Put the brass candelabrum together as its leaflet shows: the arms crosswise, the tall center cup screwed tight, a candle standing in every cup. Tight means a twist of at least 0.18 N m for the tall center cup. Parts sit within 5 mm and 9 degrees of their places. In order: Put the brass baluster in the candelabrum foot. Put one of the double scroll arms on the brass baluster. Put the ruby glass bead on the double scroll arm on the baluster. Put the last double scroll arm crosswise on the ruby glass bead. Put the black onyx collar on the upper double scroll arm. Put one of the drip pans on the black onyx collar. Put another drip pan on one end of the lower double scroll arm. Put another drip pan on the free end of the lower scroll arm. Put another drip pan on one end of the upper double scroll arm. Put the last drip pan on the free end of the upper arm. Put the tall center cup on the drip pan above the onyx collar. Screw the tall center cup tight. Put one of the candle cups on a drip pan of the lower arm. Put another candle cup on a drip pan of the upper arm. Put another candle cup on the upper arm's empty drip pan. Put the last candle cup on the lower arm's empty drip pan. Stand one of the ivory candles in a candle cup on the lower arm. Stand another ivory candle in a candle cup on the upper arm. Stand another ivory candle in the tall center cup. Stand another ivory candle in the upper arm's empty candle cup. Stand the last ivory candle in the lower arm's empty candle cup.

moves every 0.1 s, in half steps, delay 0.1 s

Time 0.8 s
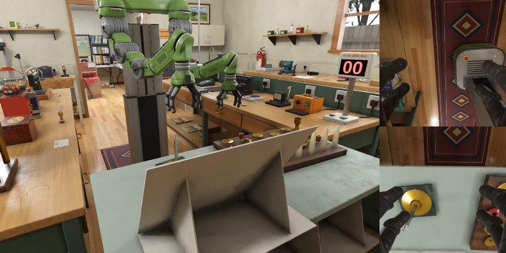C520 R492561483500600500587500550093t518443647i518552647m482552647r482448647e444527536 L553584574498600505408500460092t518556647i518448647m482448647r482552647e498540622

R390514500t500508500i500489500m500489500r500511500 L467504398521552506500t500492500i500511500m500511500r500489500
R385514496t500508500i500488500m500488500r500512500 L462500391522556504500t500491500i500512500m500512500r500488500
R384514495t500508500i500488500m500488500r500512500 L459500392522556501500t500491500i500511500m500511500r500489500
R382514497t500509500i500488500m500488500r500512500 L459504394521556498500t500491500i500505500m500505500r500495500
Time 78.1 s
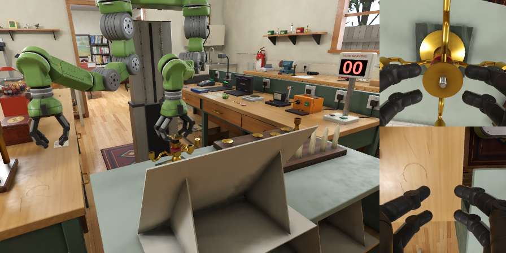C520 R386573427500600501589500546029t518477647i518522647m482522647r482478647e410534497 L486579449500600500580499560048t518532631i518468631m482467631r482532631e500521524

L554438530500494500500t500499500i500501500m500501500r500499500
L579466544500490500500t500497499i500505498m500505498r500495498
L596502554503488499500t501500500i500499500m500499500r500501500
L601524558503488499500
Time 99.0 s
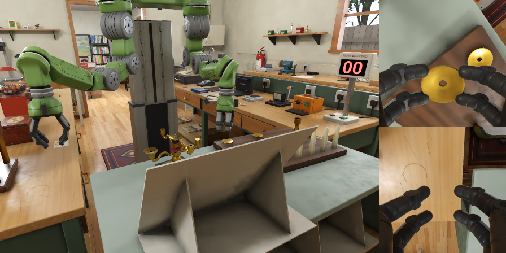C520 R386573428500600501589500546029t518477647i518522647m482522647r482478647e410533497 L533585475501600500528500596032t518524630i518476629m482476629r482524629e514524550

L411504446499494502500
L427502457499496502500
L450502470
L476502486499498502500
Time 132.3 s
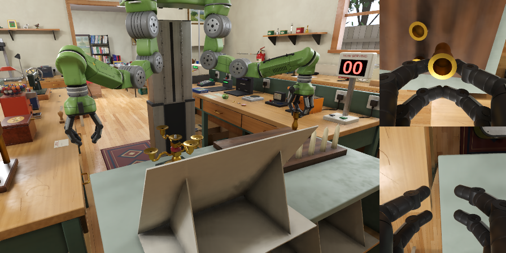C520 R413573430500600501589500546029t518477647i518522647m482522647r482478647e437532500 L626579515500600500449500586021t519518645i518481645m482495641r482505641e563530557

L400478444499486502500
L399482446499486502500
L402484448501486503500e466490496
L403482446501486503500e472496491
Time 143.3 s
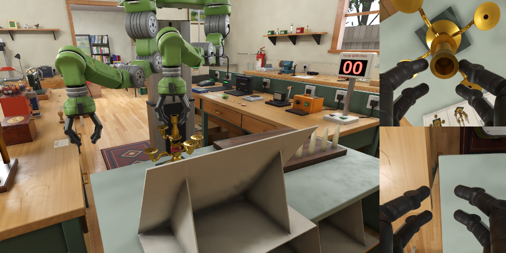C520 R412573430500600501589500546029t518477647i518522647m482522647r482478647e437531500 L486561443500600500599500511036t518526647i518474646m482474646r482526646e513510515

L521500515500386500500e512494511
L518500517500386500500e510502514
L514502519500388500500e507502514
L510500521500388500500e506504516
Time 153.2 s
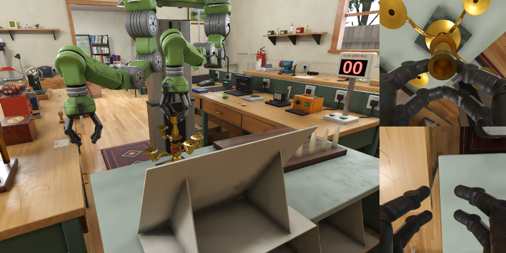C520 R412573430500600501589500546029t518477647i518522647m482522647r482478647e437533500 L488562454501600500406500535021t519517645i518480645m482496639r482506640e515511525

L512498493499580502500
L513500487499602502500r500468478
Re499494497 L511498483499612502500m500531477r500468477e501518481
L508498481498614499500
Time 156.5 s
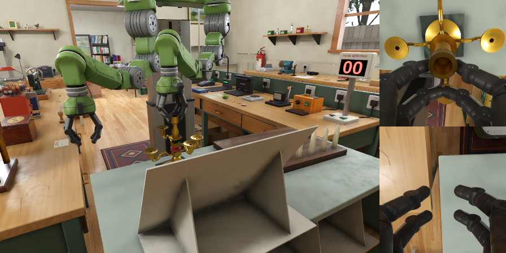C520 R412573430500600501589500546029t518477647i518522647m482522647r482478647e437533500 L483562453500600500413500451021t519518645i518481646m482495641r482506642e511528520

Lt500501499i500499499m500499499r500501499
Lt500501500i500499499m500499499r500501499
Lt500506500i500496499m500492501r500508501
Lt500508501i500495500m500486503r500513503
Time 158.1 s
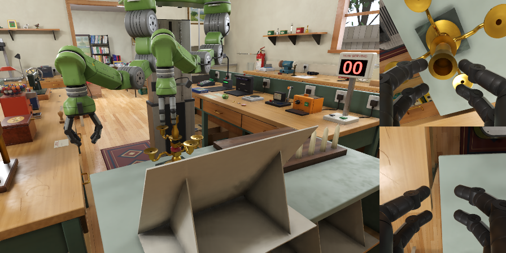C520 R412573430500600501589500546029t518477647i518522647m482522647r482478647e437533500 L481562447500600501522501402037t519527646i518473647m482474646r482526646e510520516

L512502489500388500500
L517500490500386500500
L518500491500388500500
L521500495500388500500
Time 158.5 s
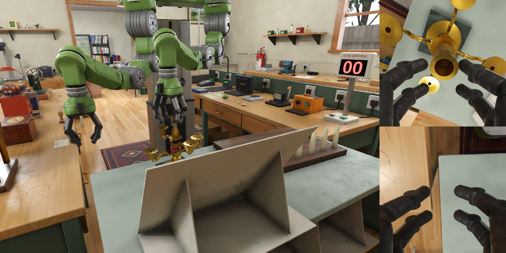C520 R412573430500600501589500546029t518477647i518522647m482522647r482478647e437533500 L484562444500600501587500451037t519527646i518473647m482474646r482526646e511515515

L522498500498388499500
L521500505498386499500
L519500508499386502500
L518500512499388502500
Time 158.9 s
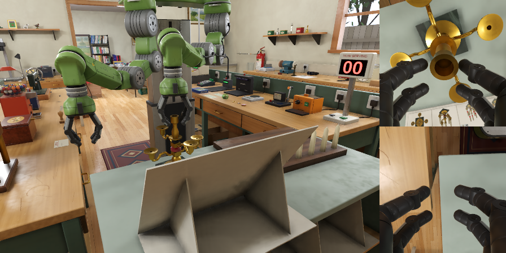C520 R412573430500600501589500546029t518477647i518522647m482522647r482478647e437533500 L488562444500600500595500532037t519527646i518473647m482474646r482526646e513511516

L518502517500388500500
L515502520500386500500e507494514
L511502522500386500500e507502514
L506502523500388500500e504502515
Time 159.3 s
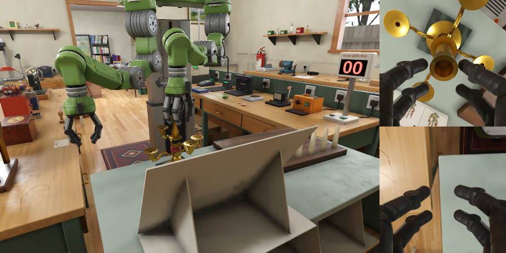C520 R412573430500600501589500546029t518477647i518522647m482522647r482478647e437533500 L491562447500600499540501592037t519527646i518473647m482474646r482526646e516509519

L501500523502388501500e503502514
L499502523502386501500e501500513
Re499496497 L494502523500386500500e498496513
Re499498497 L489500519500388500500e495492511
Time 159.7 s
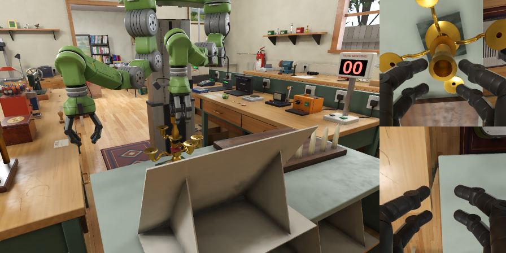C520 R412573430500600501589500546029t518477647i518522647m482522647r482478647e437533500 L490562451500600499459500591037t519527646i518473647m482474646r482526646e517510523

L488500518500392500500e494498505
L488500514500410500500e493498503
L489500509500434500500t500498500i500503500m500502500r500498500
L494500505500464500500t500492500i500508500m500508500r500492500
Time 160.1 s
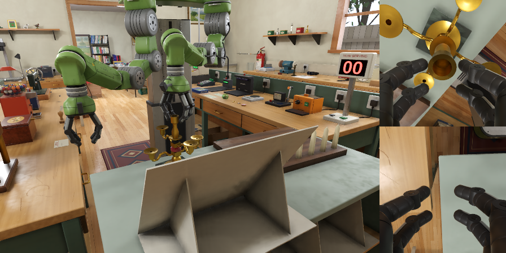C520 R412573430500600501589500546029t518477647i518522647m482522647r482478647e437533500 L488562453500600499409501542037t519527646i518473647m482474646r482526646e516511526

Lt500496500i500502500m500502500r500498500
Lt500491497i500514495m500514495r500486495
Lt500481491i500531485m500529486r500471486
L501502503500500500500t500470483i500545472m500543473r500457473
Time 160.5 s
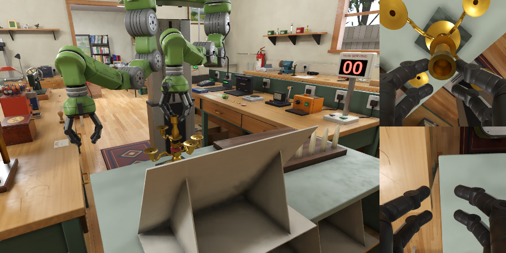C520 R412573430500600501589500546029t518477647i518522647m482522647r482478647e437533500 L487562453500600499405501533025t519519645i518478646m482483644r482517644e516510526

L501500503500504500500t500469482i500546470m500535476r500465476
L503498502500524500500t500467482i500548469m500530480r500470480
L508498498500548500500
L512500493499578502500
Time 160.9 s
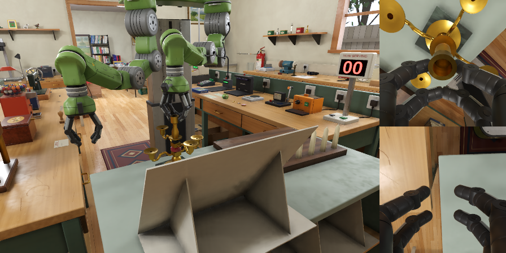C520 R412573430500600501589500546029t518477647i518522647m482522647r482478647e437533500 L488562453501600500410501544021t519517644i518480645m482495639r482505639e516510526

L514500490499600502500r500470479
L513500487500610500500e501514481
L508500484500614500500
L505500482499614502500
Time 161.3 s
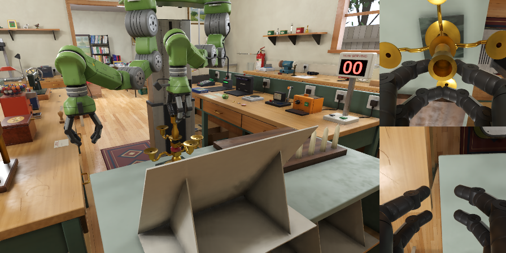C520 R412573430500600501589500546029t518477647i518522647m482522647r482478647e437533500 L491562451500600500462500592021t519518644i518480645m482495640r482505640e516513523

L501500481499614502500
L495500482498614499500
L492500483498612499500
L489500485500612500500
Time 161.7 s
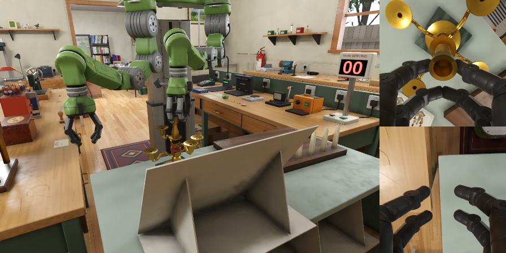C520 R412573430500600501589500546029t518477647i518522647m482522647r482478647e437533500 L491562447500600500543500590021t519518645i518481645m482495640r482505640e516515519

L485500487499614502500
L481500489499614502500
L480500494499612502500
L477500499500612500500
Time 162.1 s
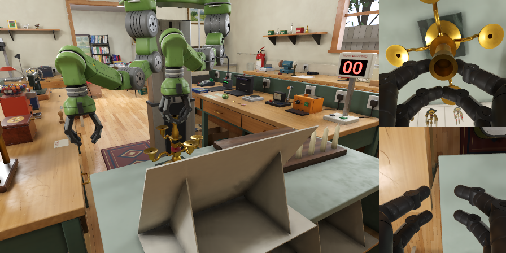C520 R412573430500600501589500546029t518477647i518522647m482522647r482478647e437533500 L488562444500600500596500528021t519518645i518481645m482495640r482505640e514516515

L476500503500612500500
L478500507499614502500
L480500511499614502500
L483502515499612502500
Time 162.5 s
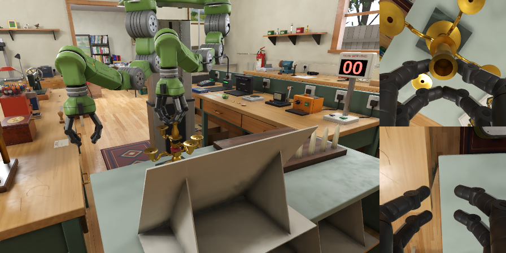C520 R412573430500600501589500546029t518477647i518522647m482522647r482478647e437533500 L484562444500600501585501448021t520518645i518481645m482495640r482505640e511518513

L486502517499612502500
L490502522500614500500
L493502522500614500500
L497502522500614500500e499504512
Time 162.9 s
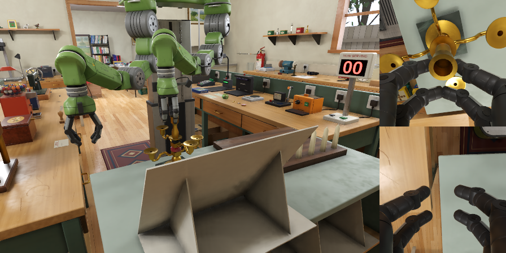C520 R412573430500600501589500546029t518477647i518522647m482522647r482478647e437533500 L481562447500600500519500402021t520518645i518481645m482495640r482505640e510522515

L501502523500614500500
L507502522500614500500
L509502518500610500500
L510502514500590500500
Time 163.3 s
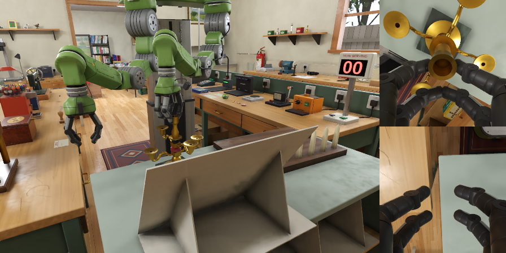C520 R412573430500600501589500546029t518477647i518522647m482522647r482478647e437533500 L482562451501600500440500420021t519517645i518481645m482495640r482505640e510525518

L509502511500566500500
L505502506500536500500
hold
hold
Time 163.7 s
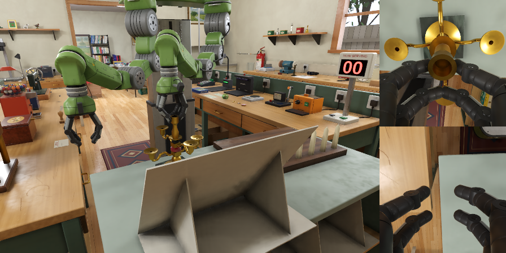C520 R412573430500600501589500546029t518477647i518522647m482522647r482478647e437533500 L483562453501600500413500450021t519517645i518480645m482495640r482505640e511528520

Lt499475487i501539479m500524485r500476485
Lt500491497i500515495m500509496r500491496
Lt500501500i500500501m500500501r500500501
Lt500501500i500499500m500499500r500501500
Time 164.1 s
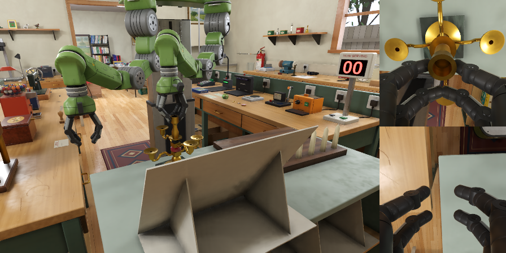C520 R412573430500600501589500546029t518477647i518522647m482522647r482478647e437533500 L483562453501600500413501450023t519518645i518479646m482495641r482505641e511528520

Lt500502499m500499499r500501499
Lt500502500i500499499m500499499r500501499
L502502504t500505500i500497499m500493501r500507501
Lt500506501i500496500m500487504r500513504
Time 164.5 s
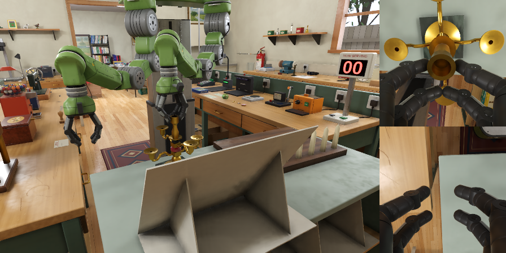C520 R412573430500600501589500546029t518477647i518522647m482522647r482478647e437533500 L483562453501600500413501450028t519521645i518477646m482492641r482508641e511528520

Lt500504501i500496500m500485504r500515504
Li500499501m500488504r500512504
L501502503500496500500t499501501m500492502r500508502
L497502501500478500500
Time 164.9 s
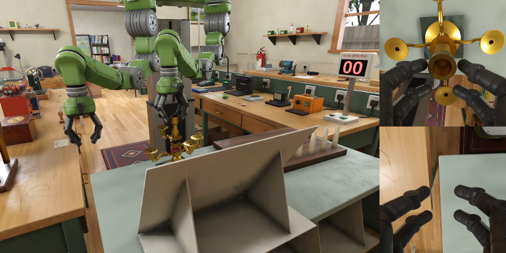C520 R412573430500600501589500546029t518477647i518522647m482522647r482478647e437533500 L483562453501600500413501450036t519525646i518473646m482477645r482523645e511528520

L492502497500452500500
L491500492500422500500m500499501
L490500486500398500500m500499501r500501501
L492500483500388500500
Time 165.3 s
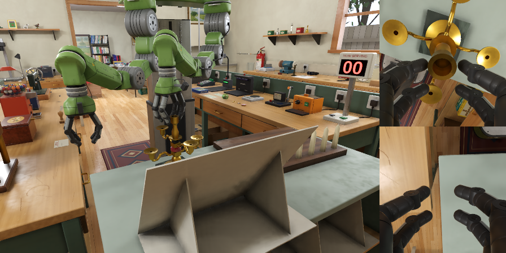C520 R412573430500600501589500546029t518477647i518522647m482522647r482478647e437533500 L482562451501600501443501418036t518526646i518474647m482474646r482526646e511526519

L495500482498386499500
L501500484497386501500
L506500485497386501500
L511500483500386500500
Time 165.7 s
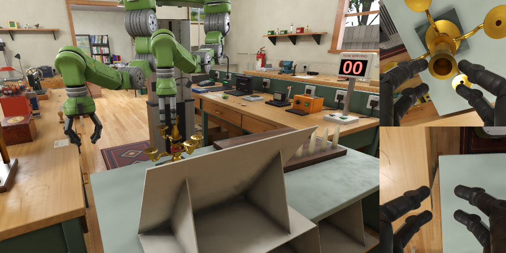C520 R412573430500600501589500546029t518477647i518522647m482522647r482478647e437533500 L481562447500600500523500403036t518526646i518474647m482474647r482526647e510520517

L516500484500386500500
L518502488500386500500
L517500492497386501500
L519500496497384501500
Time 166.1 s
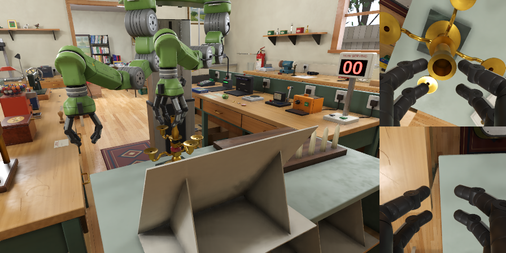C520 R412573430500600501589500546029t518477647i518522647m482522647r482478647e437533500 L484562444500600501588501453036t518526646i518474647m482474647r482526647e511514514

L521500502500384500500
L523500506500386500500
L520500509500386500500
L520502514500386500500
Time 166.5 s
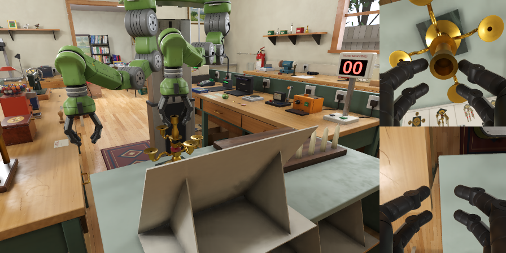C520 R412573430500600501589500546029t518477647i518522647m482522647r482478647e437533500 L488562444500600500594500535036t518526646i518474647m482474647r482526647e514510516

L516500516500386500500
L513500521500386500500e509498516
L510500524500386500500e508506517
L506502526500386500500e505502518
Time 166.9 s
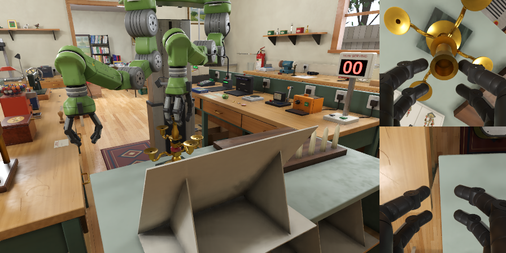C520 R412573430500600501589500546029t518477647i518522647m482522647r482478647e437533500 L491562447500600499536501593036t518526646i518474647m482474647r482526647e516509519

L500500524500386500500e503500517
L496502524500386500500e500500514
L491500523500384500500e498500511
L486500520500384500500e494494508
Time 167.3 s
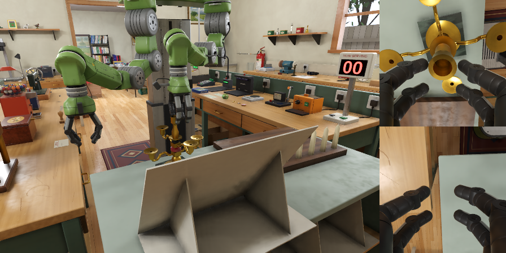C520 R412573430500600501589500546029t518477647i518522647m482522647r482478647e437533500 L490562451500600499454501589036t518526646i518474647m482474647r482526647e517510524

L484500516500390500500e494496505
Re499498497 L488502511500410500500e494492501
L492502509500434500500t500498500i500503500m500503500r500497500
L495500504499464502500t500492500i500509500m500509500r500491500
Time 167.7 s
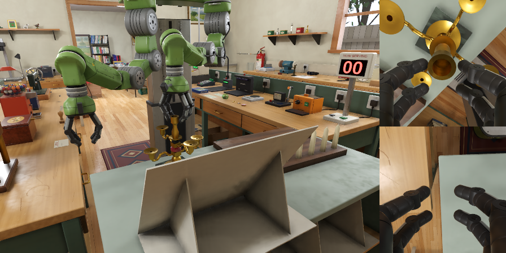C520 R412573430500600501589500546029t518477647i518522647m482522647r482478647e437533500 L487562453501600500407501536036t518526646i518474647m482474647r482526647e516510526

Lt500497500i500505499m500505499r500495499
L502502504500498500500t500485495i500522492m500522492r500478492
Lt500475488i500538480m500536480r500464480
Lt500466481i500547468m500543470r500457470
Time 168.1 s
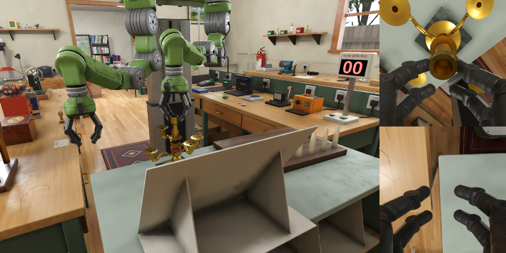C520 R412573430500600501589500546029t518477647i518522647m482522647r482478647e437533500 L487562454501600500403501526023t518519646i518480646m482489643r482511643e515509526

L501500503500504500500t500468481m500530479r500470479
L503498502500522500500t500466480i500548467m500531478r500469478
L507498500500544500500m500531479r500469479
L512500496499572502500t500467481
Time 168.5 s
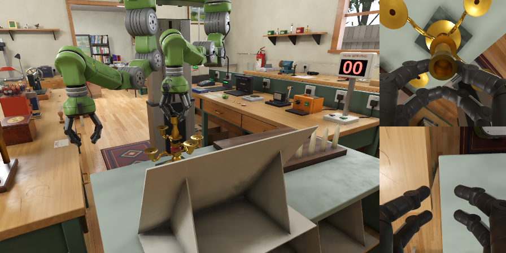C520 R412573430500600501589500546029t518477647i518522647m482522647r482478647e437533500 L488562453501600500407501536021t518518645i518481645m482495640r482505640e515509526

L514500493499594502500r500469478
L512500489500604500500e501514484
L512500486500606500500
L507500486500606500500
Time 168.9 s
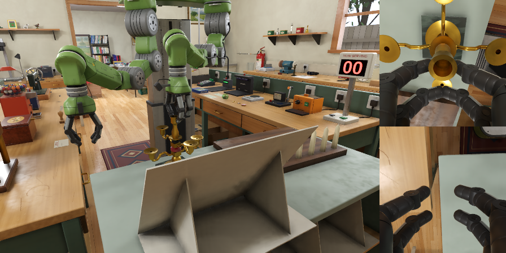C520 R412573430500600501589500546029t518477647i518522647m482522647r482478647e437533500 L490562451500600500450500587021t518518645i518481645m482495640r482505640e516512524

L503500485500604500500
L500500486499606502500
L499500484499606502500
L493500486500606500500
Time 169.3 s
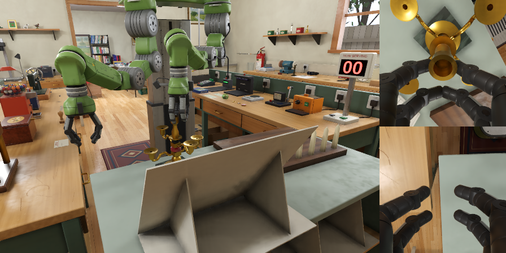C520 R412573430500600501589500546029t518477647i518522647m482522647r482478647e437533500 L491562448499600500526500597021t518518645i518481645m482495640r482505640e516515520

L489502488500604500500
L485502490500604500500
L484502492499606502500
L482502495499606502500
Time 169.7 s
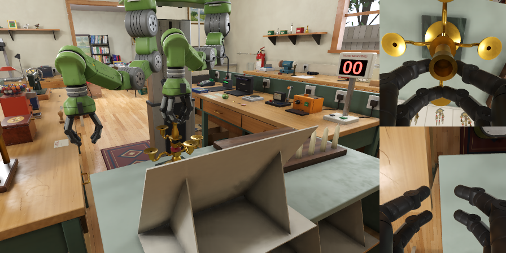C520 R412573430500600501589500546029t518477647i518522647m482522647r482478647e437533500 L489562444500600501586500551021t518518645i518481645m482495640r482505640e514516516

L481502499498604499500
L479502503498604499500
L481500506500602500500
L484502509500584500500
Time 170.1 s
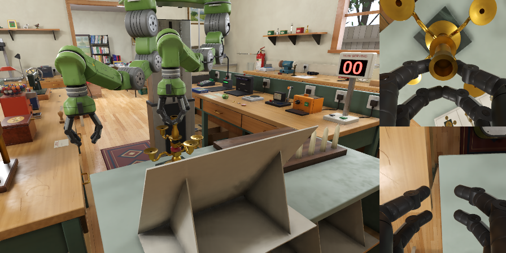C520 R412573430500600501589500546029t518477647i518522647m482522647r482478647e437533500 L485562444500600500597500477021t518518645i518481645m482495640r482505640e512517514

L490502508499560502500
L494500505499532502500
hold
hold
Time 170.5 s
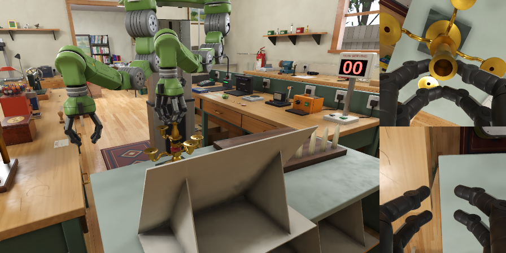C520 R412573430500600501589500546029t518477647i518522647m482522647r482478647e437533500 L483562444500600500582500442021t518518645i518481645m482495640r482505640e511519514

L497502505500518500500
L493500507500538500500
L490502510500562500500
L490502515500576500500
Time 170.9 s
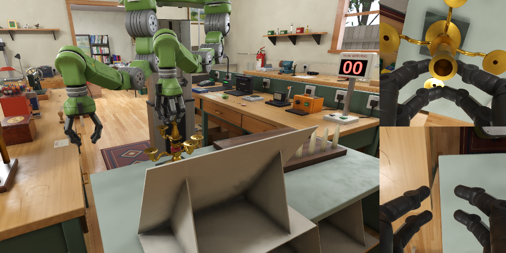C520 R412573430500600501589500546029t518477647i518522647m482522647r482478647e437533500 L483562445500600501569500428021t518518645i518481645m482495640r482505640e510519514

L493502514500570500500
L494502513500552500500
L496502509500528500500
hold
